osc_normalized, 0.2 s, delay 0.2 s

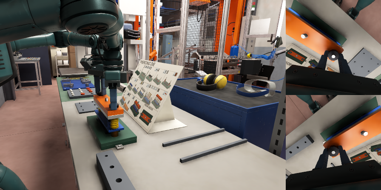R 444 -98 143, 0 0 -100, 34 94 0, 32. L 448 93 146, 0 0 -100, -37 93 0, 31. Base. Camera 258 -681 337, 44 86 -25, 89 -45 1

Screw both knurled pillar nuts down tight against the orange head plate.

[0.000, 0.000, 0.000, 0.000, 0.000, -0.160, 0.66, 0.000, 0.000, 0.000, 0.000, 0.000, 0.000, 0.66, 0.000, 0.000, 0.000]
